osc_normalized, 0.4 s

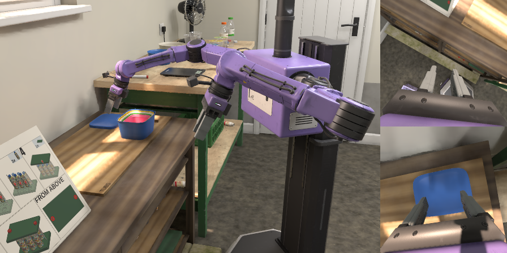R 606 -576 821, 34 -19 -92, -52 -85 -2, 79. L 438 248 984, 41 -9 -91, -21 -98 0, 37. Base. Camera 775 1289 1411, -27 -90 -35, -96 29 -1

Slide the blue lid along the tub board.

[0.048, -0.108, -0.185, -0.016, 0.001, 0.014, -0.68, 0.000, 0.000, 0.000, 0.000, 0.000, 0.000, 0.22, 0.000, 0.000, 0.000]
